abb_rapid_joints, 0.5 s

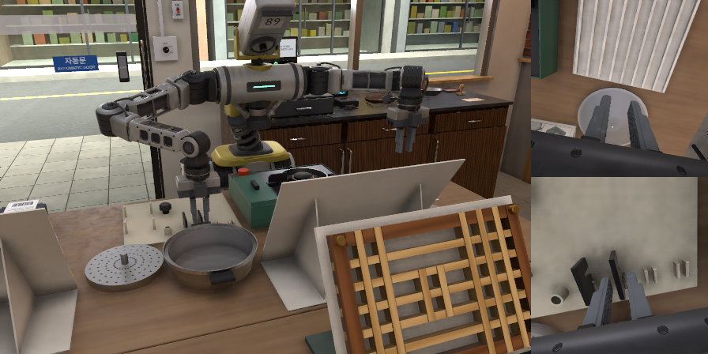R joints 69 63 -82 110 -102 84 -133, 404 -282 32, 0 0 -100, 1 100 0, 20. L joints 88 65 -77 101 91 -101 36, 432 334 174, -1 0 -100, 1 100 0, 24. Torso joints 380. Base. Camera 1477 -443 564, -89 29 -36, 31 95 -1
T_ROB_R: MoveAbsJ [69.5,62.8,-81.7,109.8,-102.2,83.8,-132.6], vmax, fine, tool0;
T_ROB_R: g_MoveTo 20.3;
T_ROB_L: MoveAbsJ [87.9,65.1,-76.9,101.3,91.4,-101.5,35.5], vmax, fine, tool0;
T_ROB_L: g_MoveTo 23.8;
Set_torso [379.6];
Set_base [0.0,0.0,0.0];

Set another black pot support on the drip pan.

T_ROB_R: g_MoveTo 9.3;
